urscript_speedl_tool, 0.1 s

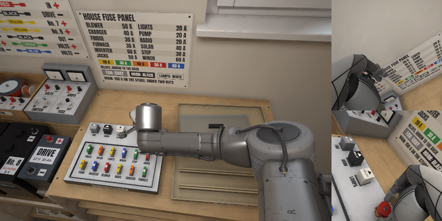R -122 649 448, 0 100 0, -42 0 91, 17, tips 15 27 134, 16 75 135, 7 46 80, -11 44 71. L -247 92 437, 0 100 0, -2 0 -100, 104, tips 9 10 133, 25 -112 135, 7 -113 135, -11 -113 131. Base. Camera 711, -2 76 65, 100 3 0

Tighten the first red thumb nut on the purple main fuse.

speedl(in_tool([0.001, 0.004, 0.011, 0.00, 0.00, 0.00]), a=5) # right
rq_move(214) # right
set_thumb([0.000, 0.000, 0.000]) # right
set_index([0.000, 0.000, 0.000]) # right
set_middle([0.000, 0.000, 0.000]) # right
set_ring([0.000, 0.000, 0.000]) # right
speedl(in_tool([0.000, 0.000, 0.000, 0.00, 0.00, 0.00]), a=5) # left
rq_move(0) # left
set_thumb([0.000, 0.000, 0.000]) # left
set_index([0.000, 0.000, 0.000]) # left
set_middle([0.000, 0.000, 0.000]) # left
set_ring([0.000, 0.000, 0.000]) # left
set_base([0.000, 0.000, 0.00])
